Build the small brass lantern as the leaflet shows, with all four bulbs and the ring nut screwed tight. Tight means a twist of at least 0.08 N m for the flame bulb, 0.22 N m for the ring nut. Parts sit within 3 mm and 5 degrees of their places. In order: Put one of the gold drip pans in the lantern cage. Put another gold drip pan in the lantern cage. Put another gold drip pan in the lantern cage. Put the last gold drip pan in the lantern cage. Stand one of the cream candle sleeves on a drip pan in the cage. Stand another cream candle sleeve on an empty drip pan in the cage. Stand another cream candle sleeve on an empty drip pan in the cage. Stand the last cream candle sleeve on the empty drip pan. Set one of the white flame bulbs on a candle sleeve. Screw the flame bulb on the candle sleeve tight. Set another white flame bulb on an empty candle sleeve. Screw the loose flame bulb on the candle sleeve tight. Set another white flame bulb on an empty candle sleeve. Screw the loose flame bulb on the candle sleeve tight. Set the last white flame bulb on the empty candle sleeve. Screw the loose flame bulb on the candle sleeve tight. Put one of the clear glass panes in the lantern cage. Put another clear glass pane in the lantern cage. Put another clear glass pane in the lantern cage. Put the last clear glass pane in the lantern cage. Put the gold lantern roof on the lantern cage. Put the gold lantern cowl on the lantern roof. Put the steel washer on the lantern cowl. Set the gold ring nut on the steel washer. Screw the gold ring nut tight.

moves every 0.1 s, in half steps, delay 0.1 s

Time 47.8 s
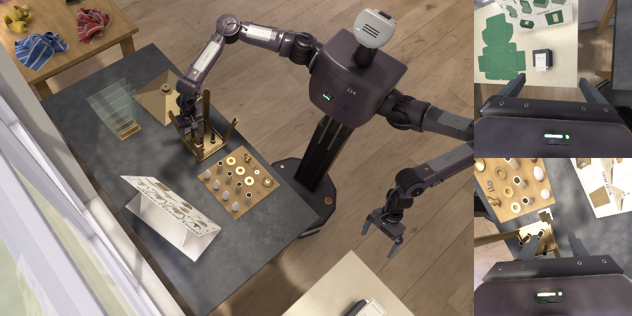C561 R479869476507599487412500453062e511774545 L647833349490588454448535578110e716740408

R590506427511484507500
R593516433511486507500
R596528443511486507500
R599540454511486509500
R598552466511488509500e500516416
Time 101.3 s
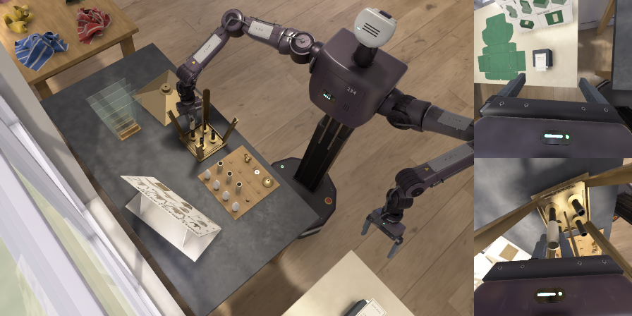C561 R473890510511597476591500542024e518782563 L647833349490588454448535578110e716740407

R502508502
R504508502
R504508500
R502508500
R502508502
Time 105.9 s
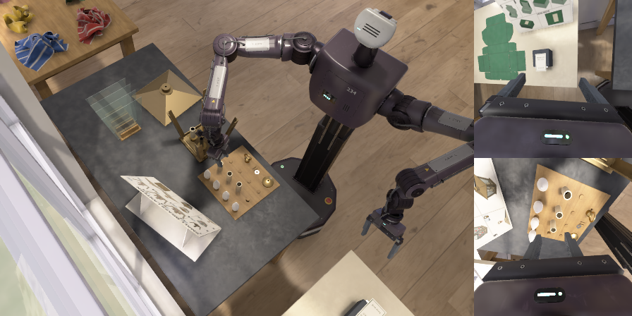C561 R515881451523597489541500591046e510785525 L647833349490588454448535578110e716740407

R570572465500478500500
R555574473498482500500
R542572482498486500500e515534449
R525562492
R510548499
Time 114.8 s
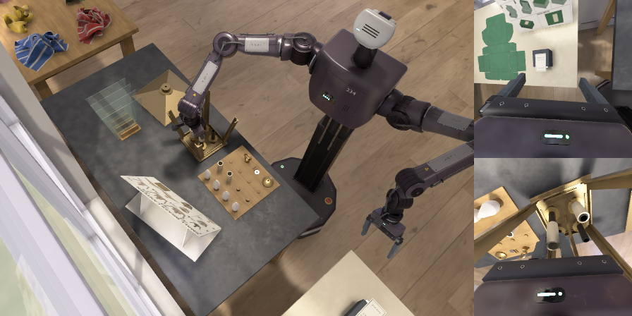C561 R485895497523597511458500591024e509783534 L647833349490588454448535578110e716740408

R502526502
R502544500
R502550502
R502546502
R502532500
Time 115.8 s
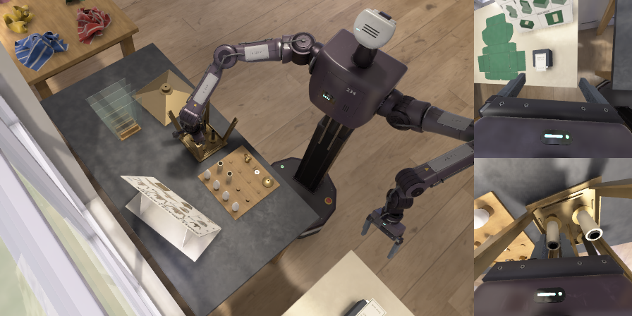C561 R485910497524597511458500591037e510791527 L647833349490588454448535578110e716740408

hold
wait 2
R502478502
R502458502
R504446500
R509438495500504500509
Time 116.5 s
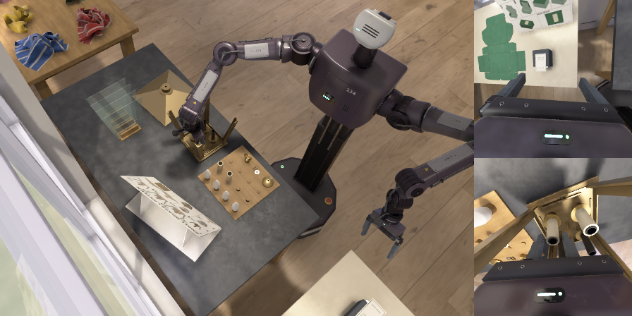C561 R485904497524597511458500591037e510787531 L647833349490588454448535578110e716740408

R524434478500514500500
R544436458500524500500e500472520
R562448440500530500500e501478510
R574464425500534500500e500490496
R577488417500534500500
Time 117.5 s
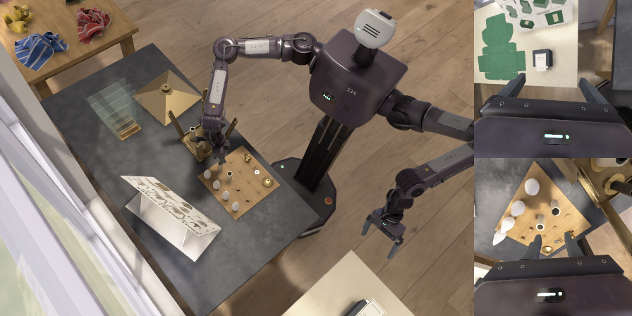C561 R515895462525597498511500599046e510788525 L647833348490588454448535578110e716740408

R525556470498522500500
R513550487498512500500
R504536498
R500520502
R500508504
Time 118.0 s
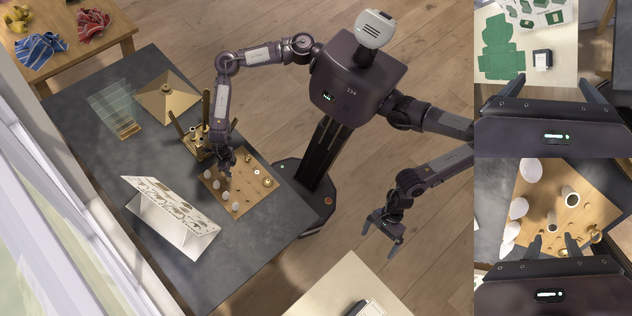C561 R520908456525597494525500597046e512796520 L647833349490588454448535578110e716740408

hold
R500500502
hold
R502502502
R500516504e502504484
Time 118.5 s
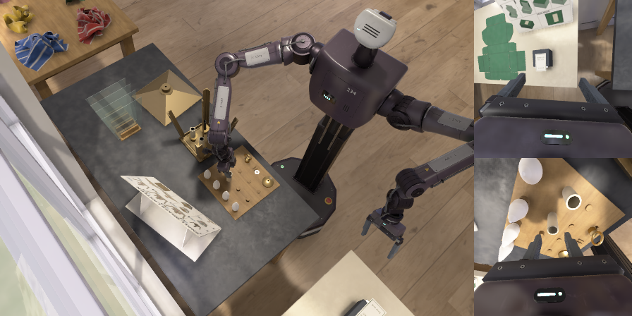C561 R520909456525597493525500597046e512796520 L647833349490588454448535578110e716740408

R500530504
R500538502
R500540502
R500530502
R502518504500500502460
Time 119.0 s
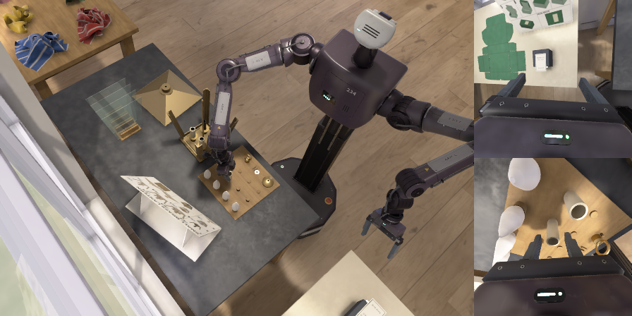C561 R520918456525597494525500597046e514801516 L647833349490588454448535578110e716740408

R502508502500500502460
R500502502500500500460
R500500502
hold
R502498502500500500465
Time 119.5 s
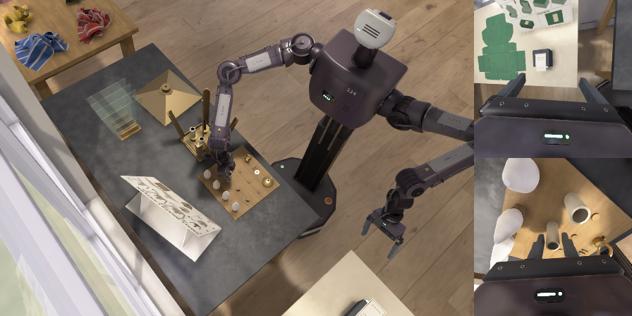C561 R520920456525597494525500597025e514801515 L647833349490588454448535578110e716740408

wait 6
R500500502
R500496502
R502480502
R502458502
R501438506500502500500
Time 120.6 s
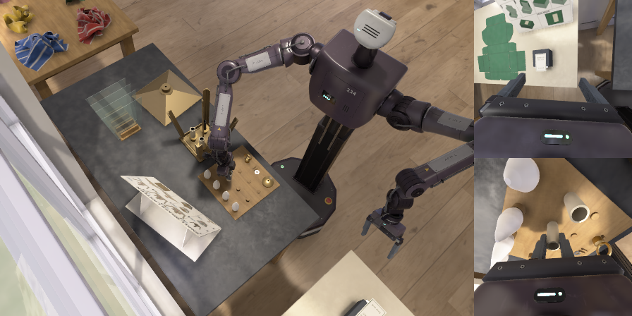C561 R520917456525597494525500597024e513799517 L647833349490588454448535578110e716740408

R505424515500506500500
R505410529500510500500
R508400541500514498500
R507400555500518498500e496452580
R502406562500520500500e505450589
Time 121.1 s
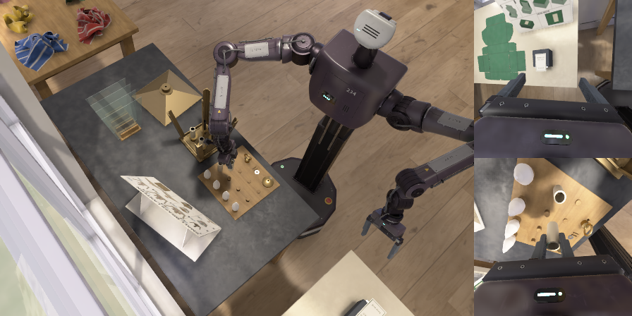C561 R521893463524597491534501594024e510786536 L647833349490588454448535578110e716740408

R497412572500522500500
R494420582500522498500
R489430589500522498500
R482440595502522498500
R478452600502522498500
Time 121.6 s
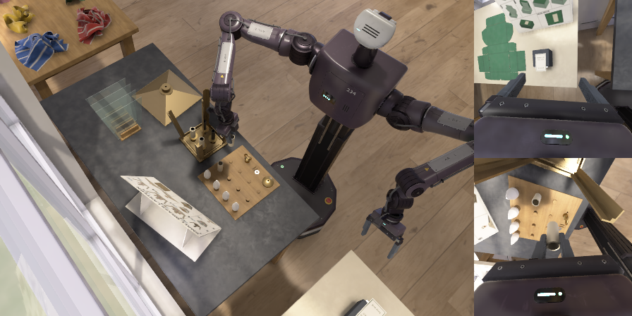C561 R519871484521597486553501585024e519778566 L647833349490588454448535578110e716740408

R474464604500520498500
R469476605500518500500
R463488605500514500500
R456504602500510500500
R447522591
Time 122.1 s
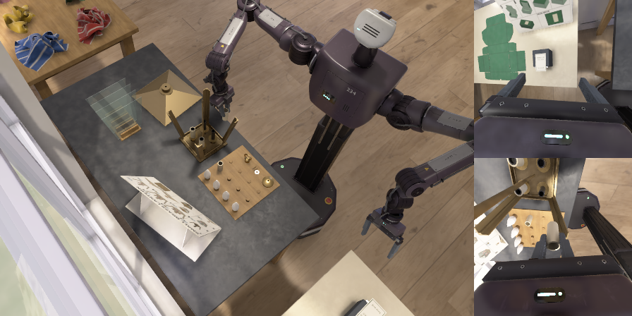C561 R510864513519597482566501575024e537776586 L647833349490588454448535578110e716740408

R437542566500498500500
R432558539502492500500
R433566509502486500500
R443568488502486500500
R464560482502490502500
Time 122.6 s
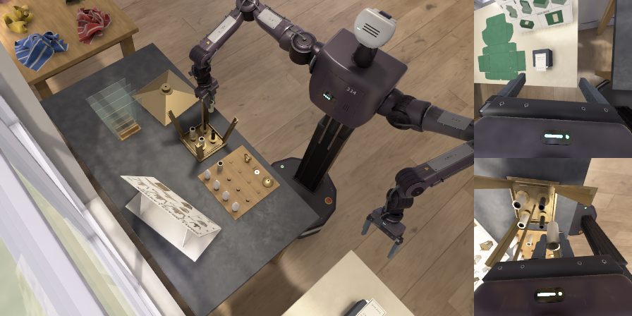C561 R492878525521596484561500579024e527778576 L647833349490588454448535578110e716740407

R483550486500492502500
R497534494
R502520498500500502500
R504508500
hold
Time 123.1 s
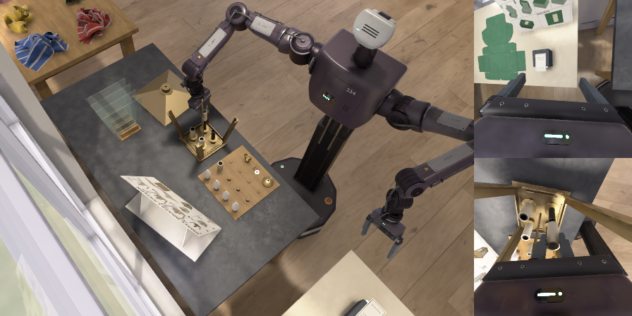C561 R488889522521597485558500582024e523780570 L647833349490588454448535578110e716740408

hold
hold
hold
hold
hold
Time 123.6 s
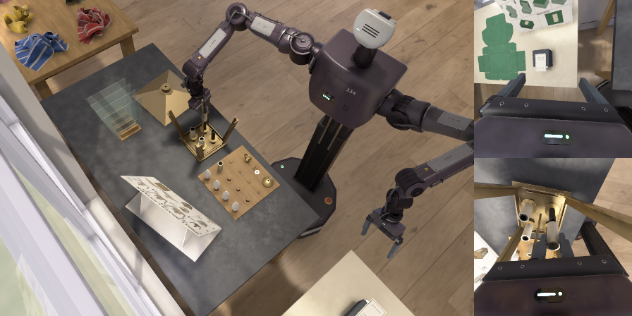C561 R487889522521597485558500582024e522780570 L647833349490588454448535578110e716740408

hold
hold
hold
R502500500
R500504502
R502506502
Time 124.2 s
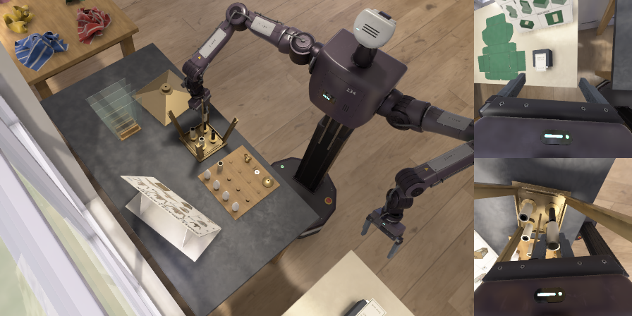C561 R487890522521597485558500582024e522780570 L647833349490588454448535578110e716740408

R502508502
R502508502
R502508500
R502508500
R502508500
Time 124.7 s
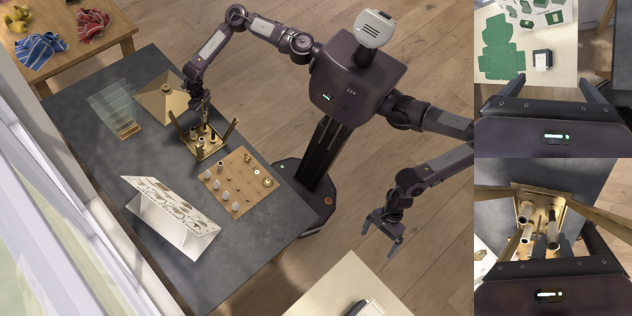C561 R487892522521597485558500582024e521781569 L647833349490588454448535578110e716740408

R502508500
R502508500
R504506500
R504506502
R502506502
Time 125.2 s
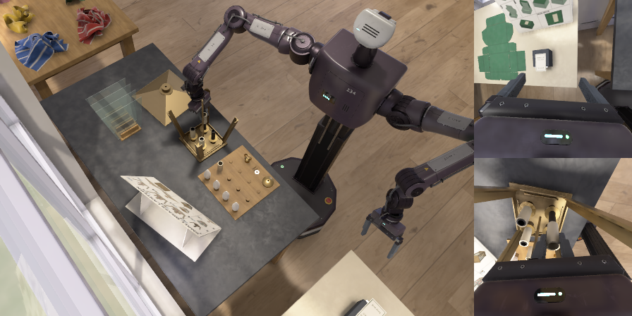C561 R487895522521597485558500582024e521781568 L647833349490588454448535578110e716740408

hold
hold
hold
R502518500e491502485
R502540500e485508472
R502550500
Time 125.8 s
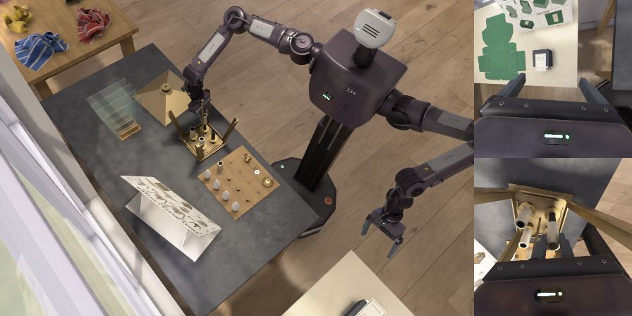C561 R487899522521597485558500582024e519782565 L647833349490588454448535578110e716740407

R502550500
R502538502
R502524502500500502515
R504512502500500502513
hold
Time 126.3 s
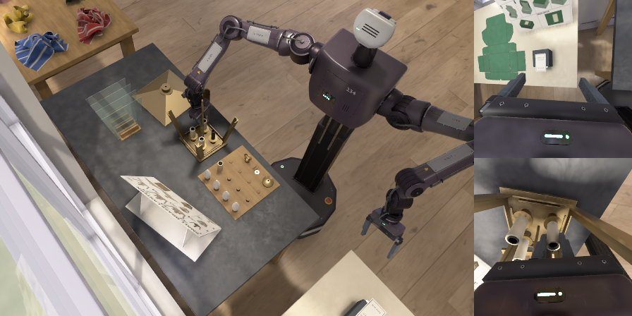C561 R487910522521597485558500582024e517786560 L647833349490588454448535578110e716740407

hold
hold
hold
hold
hold
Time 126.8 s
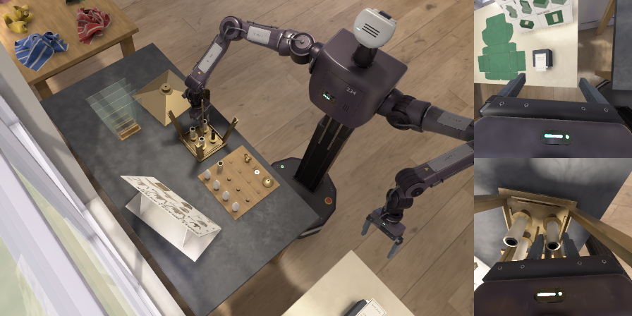C561 R487910522521597485558500582037e517786560 L647833349490588454448535578110e716740407

R502478500
R502454500
R505436507
R513426511502498502509
R538422522505494509500
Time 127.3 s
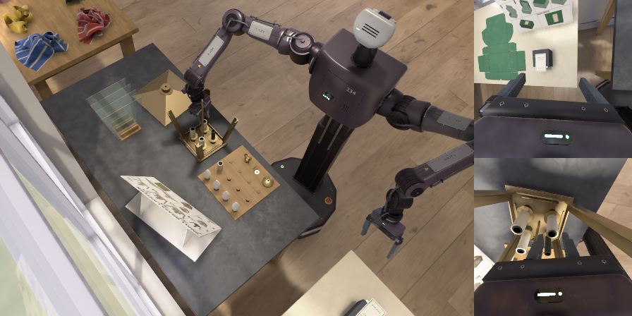C561 R488897523520597486557500582037e521781568 L647833349490588454448535578110e716740407

R560426522507488515500
R575434497512484519500
R576442463516484524500
R561454430515482528500
R542470406515480528500
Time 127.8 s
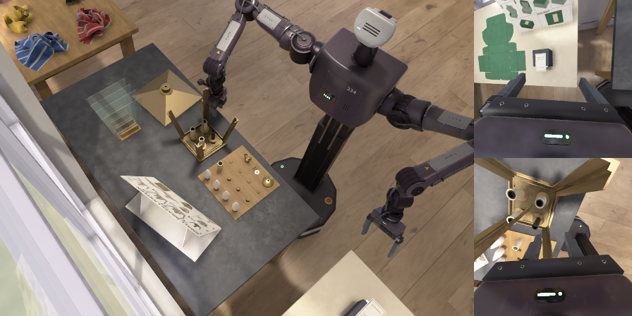C561 R506880518500600498545501589046e530776580 L647833349490588454448535578110e716740407

R523486392512480525500
R509500386510480521500e423522388
R503516388508484517500
R497530393505488515500
R500550401503490510500
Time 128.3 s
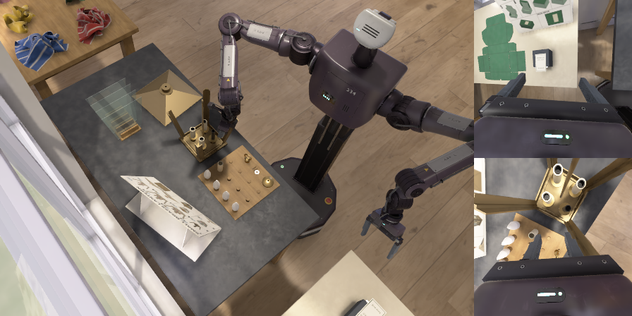C561 R508882487480598506529500596046e512782549 L647833348490588454448535578110e716740408

R499564411503492508500
R499576434501494506500
R498580456500496504500
R500572480e507532448
R500560496
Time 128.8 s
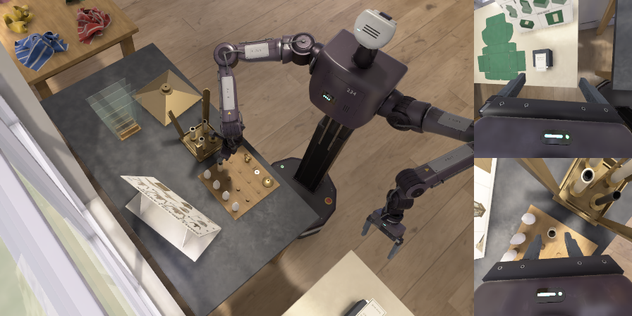C561 R508902470475597507525499597046e511793525 L647833348490588454448535578110e716740408

R500540502
R500524504
hold
R502502502
hold
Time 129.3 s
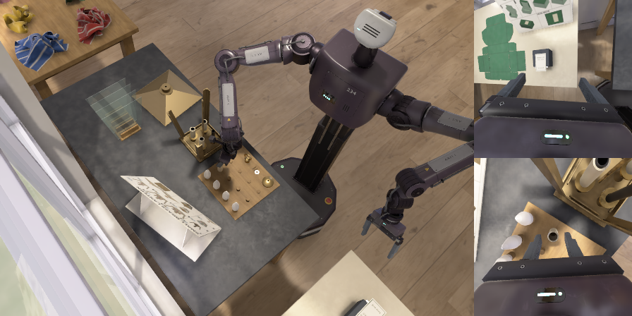C561 R508908470475597506525500597046e511796524 L647833349490588454448535578110e716740408

hold
hold
hold
R500498504
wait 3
R500516502
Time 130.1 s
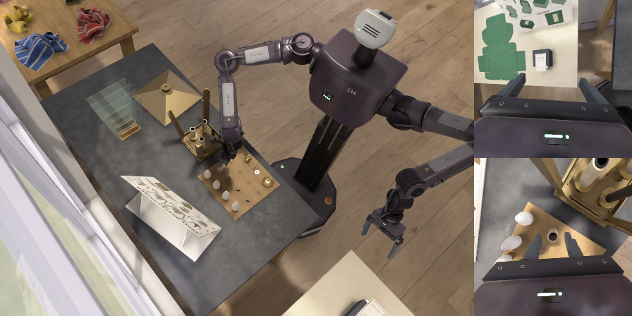C561 R508908470475597506525500597046e511795524 L647833349490588454448535578110e716740408

R500534502
R500540502
R500538502500500502500
R502530502
R502518502500500500460
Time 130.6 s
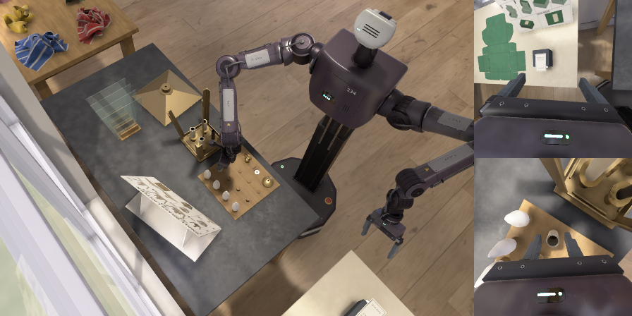C561 R507918470475596507525500597046e513801520 L647833349490588454448535578110e716740408

R500508502500500500460
R500504502500500500460
hold
hold
R502498502498500500469
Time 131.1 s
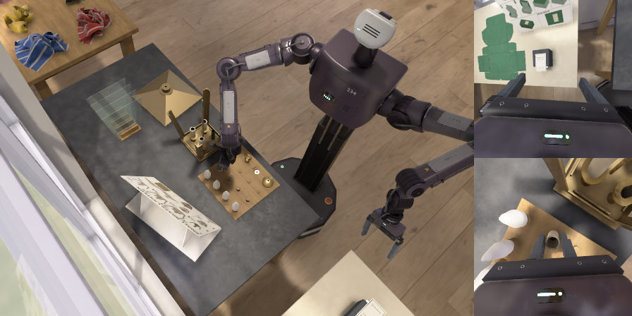C561 R507920470475597507525500597024e514802520 L647833349490588454448535578110e716740408

hold
hold
hold
R500480502
R500458502
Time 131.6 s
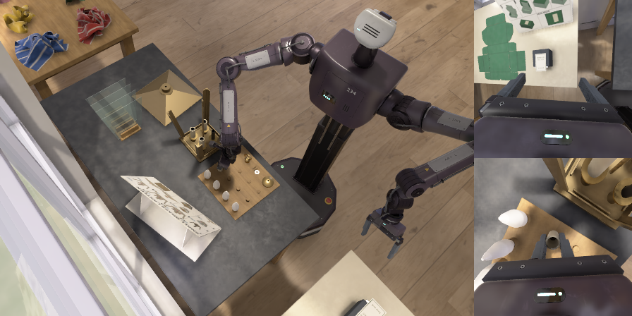C561 R507918470475597506525500597024e513801521 L647833349490588454448535578110e716740408

R501440508500502500500
R500432518500506500500
R496420536500512500500e488456541
R496410556502518500500
R495412572502520500500
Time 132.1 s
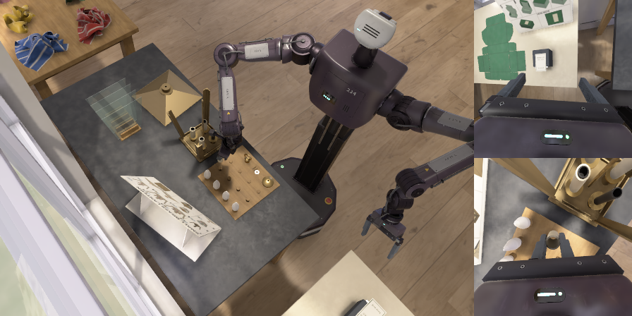C561 R507898477475596508533501594024e510790533 L647833349490588454448535578110e716740408

R492420584500522500500
R487432593500526498500
R482446597502526498500
R475472592502524500500
R470498579500520500500
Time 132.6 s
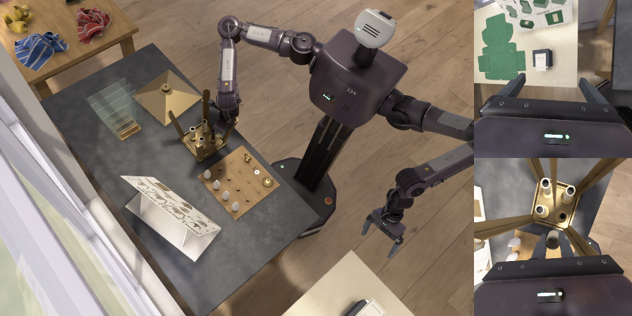C561 R502881501478597514554500584024e516782558 L647833349490588454448535578110e716740408

R475522554500512500500
R483536528
R491534511
R500522504
R502508502
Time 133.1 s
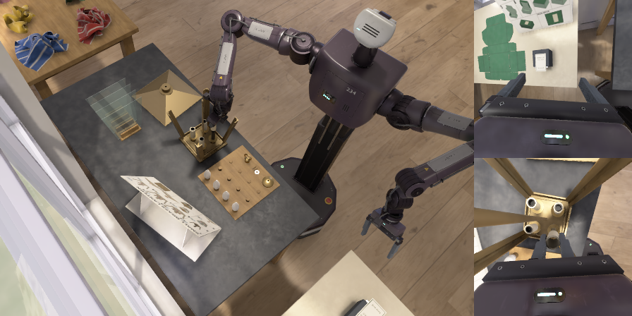C561 R498889509479597515558500582024e517782562 L647833349490588454448535578110e716740407

hold
R502498502
hold
R502500500
hold
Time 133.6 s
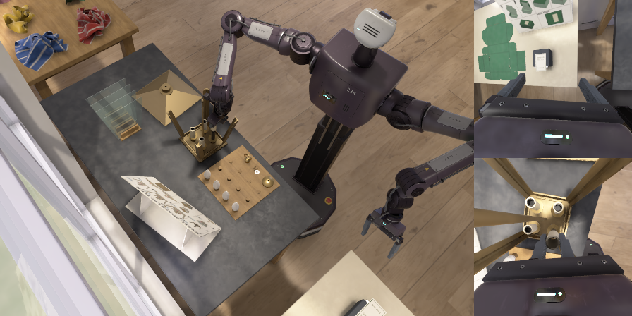C561 R498889509479597515558500582024e517782562 L647833349490588454448535578110e716740408

R502500498
hold
hold
hold
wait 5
R502500502
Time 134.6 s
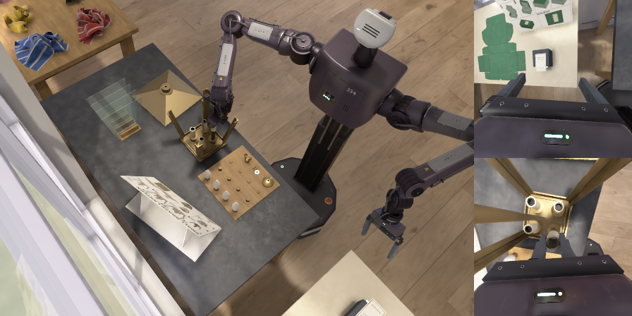C561 R498889509479597515558500582024e517782561 L647833349490588454448535578110e716740408

R502504502
R500506504
R500506502
R502508502
R502508502
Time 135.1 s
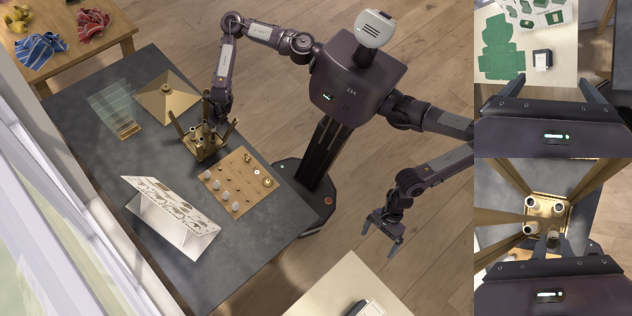C561 R498891509479597515558500582024e517783561 L647833349490588454448535578110e716740408

R502508500
R502508500
R502508502
R502508502
R502508502
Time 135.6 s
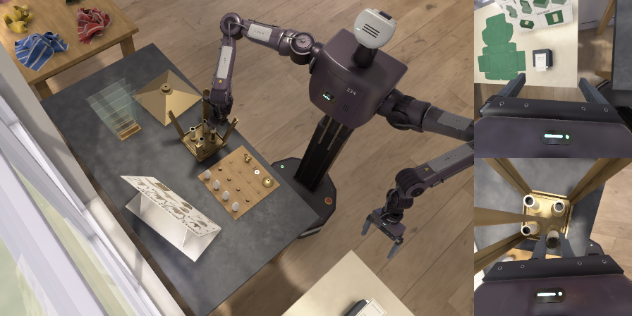C561 R498894509479597515558500582024e517784560 L647833349490588454448535578110e716740408

R502508502
R502506502
hold
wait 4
R502498502
hold
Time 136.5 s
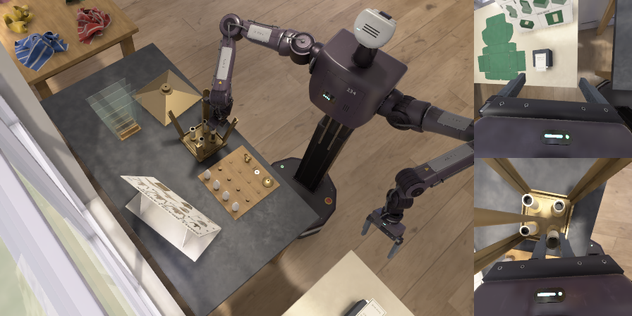C561 R498895509479597515558500582024e517784559 L647833349490588454448535578110e716740408

hold
R502518502
R502538502
R502550502e489514469
R502552502
R502540502
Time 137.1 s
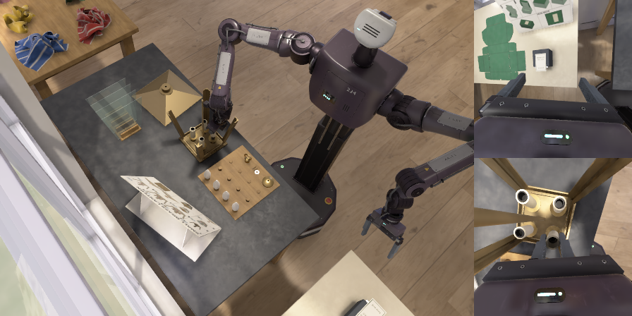C561 R498906509479597515558500582024e515787554 L647833349490588454448535578110e716740407

R502526502500500500515
R502512502500500500513
R502504502
hold
hold
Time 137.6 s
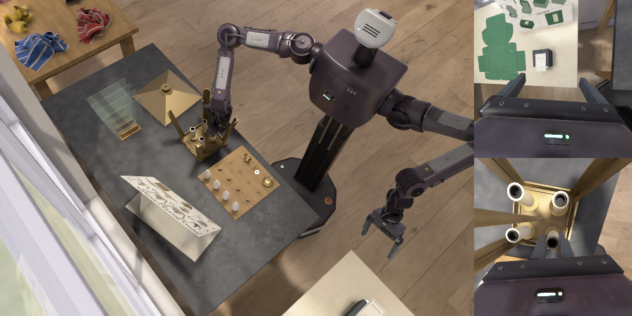C561 R498910509479597515558500582034e514789552 L647833349490588454448535578110e716740407

hold
hold
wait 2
R502478500
R502456500
R504444500
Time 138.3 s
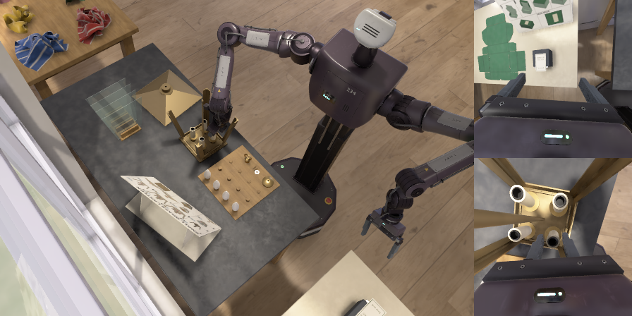C561 R498905509479597515558500582037e515787555 L647833349490588454448535578110e716740407

R509440495500500500515
R525438474500502500500
R537440447498502498500
R540448420497498494500
R538458399495496491500e475500427
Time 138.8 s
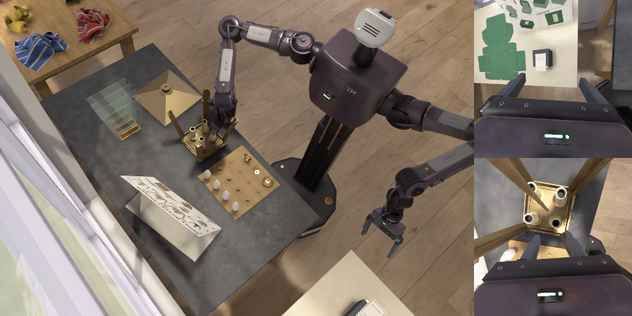C561 R505889498481597513558501582052e514784553 L647833349490588454448535578110e716740407

R531472389493492489500
R523484386493488487500
R521494386492484483500
R522500384490482483500
R524506384490482483500
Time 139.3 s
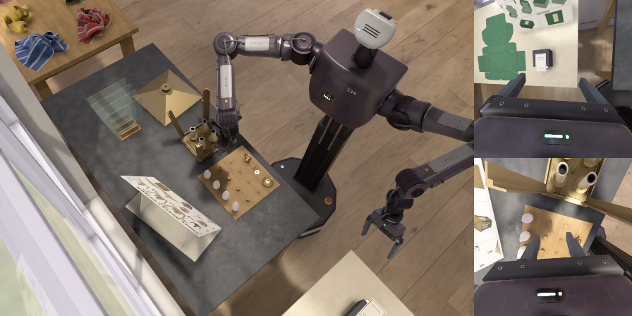C561 R511885466493600504547500588052e510786530 L647833349490588454448535578110e716740408

R527510386490480481500e505514408
R531516387490482481500e512512405
R533520389492484483500
R535526393492484483500
R538534397493486485500
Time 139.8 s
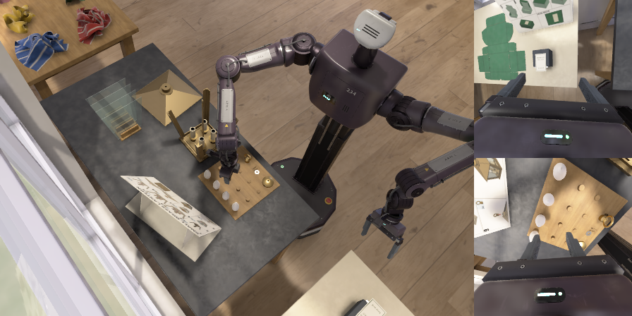C561 R520891433511599497532500595052e514791504 L647833348490588454448535578110e716740408

R535542413495492489500
R529548431497494492500
R518552460
R508550483
R500538498498500500500
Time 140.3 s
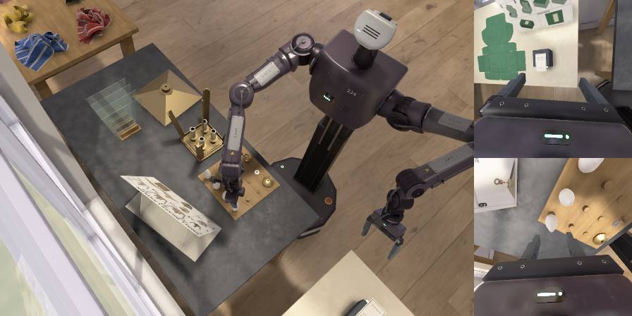C561 R527904416518598496526499597052e527800484 L647833348490588454448535578110e716740408

R498522504
R497508506
R502502504
hold
hold
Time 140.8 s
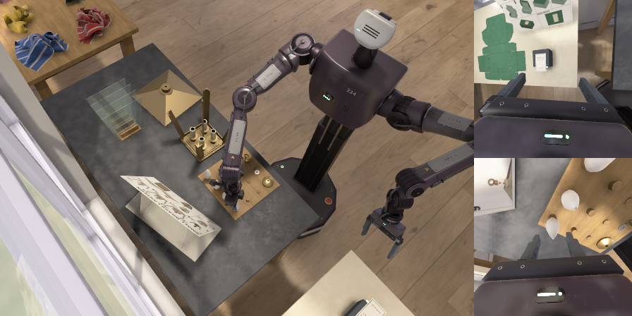C561 R527908416518598495526500597052e529802483 L647833349490588454448535578110e716740408

hold
hold
R499498506
R499498508
hold
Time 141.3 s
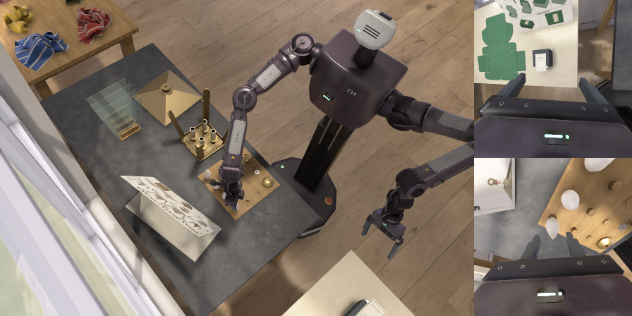C561 R527908416518598495526500597052e528802483 L647833349490588454448535578110e716740408

hold
R500498504
hold
R500508504
R500526504
R502538504
R502544502
